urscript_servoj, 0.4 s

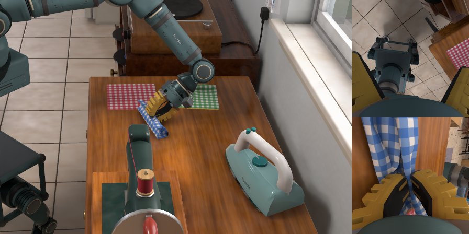R joints 26 67 -44 67 9 87 64, 349 -536 34, -68 36 -64, -57 30 77, 4. L joints -34 42 -2 86 -17 64 42, 530 -85 302, 0 0 -100, 0 -100 0, 87. Torso joints 97. Camera -801 -1475 978, 68 50 -54, 62 -78 6
servoj([0.4463, 1.1754, -0.7724, 1.1749, 0.1529, 1.5179, 1.1228]) # right
rq_move(243) # right
servoj([-0.5971, 0.7402, -0.0322, 1.5000, -0.3027, 1.1144, 0.7347]) # left
rq_move(1) # left
set_torso([0.097])

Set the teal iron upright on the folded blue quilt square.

servoj([0.4533, 1.1837, -0.7699, 1.1416, 0.1548, 1.5391, 1.1258]) # right
rq_move(237) # right
